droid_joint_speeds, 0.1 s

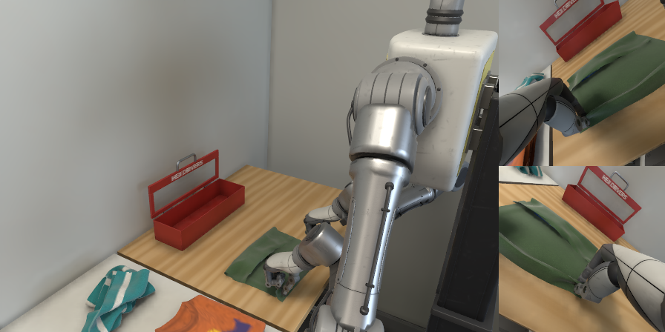R joints -10 26 -67 116 -35 -74 71, 300 -80 816, 1 0 -100, 100 2 1, 0, tips 17 41 134, 18 55 136, 7 47 74, -11 44 66. L joints -8 40 -70 120 -33 -71 82, 292 154 816, 1 0 -100, -100 -1 -1, 0, tips 17 -42 134, 18 -56 136, 7 -47 71, -11 -44 63. Torso joints 891. Base. Camera -85 913 1570, 49 -77 -42, -84 -54 1

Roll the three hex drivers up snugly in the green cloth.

[0.11, -0.04, 0.08, 0.15, 0.17, -0.17, -0.17, 1.00, 0.000, 0.000, 0.000, 0.000, 0.000, 0.000, 0.000, 0.000, -0.009, 0.000, 0.005, -0.010, 0.15, 0.02, 0.03, 0.18, 0.20, -0.17, -0.12, 1.00, 0.000, 0.000, 0.000, 0.000, 0.000, 0.000, 0.000, 0.000, 0.000, 0.000, -0.006, -0.010, 0.003, 0.000, 0.000, 0.00]
